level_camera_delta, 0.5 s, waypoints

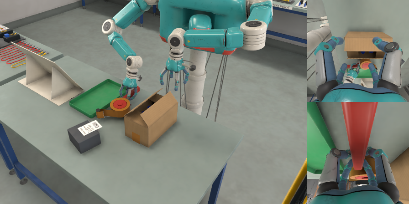R -138 916 1223, -21 94 -26, 17 -23 -96, 27, tips 0 -20 121, 20 0 122, 0 21 123, -21 0 123. L 103 676 1028, -1 100 0, 14 0 -99, 90, tips 0 52 123, 51 0 123, 0 -51 123, -51 0 123. Base. Camera 969, 1 61 79, 100 -1 0

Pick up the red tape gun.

R509342471499494500485t500528480i460500466m500458464r543500462 L500500500500500500501t500499500i500500500m500500500r500500500 B500500500
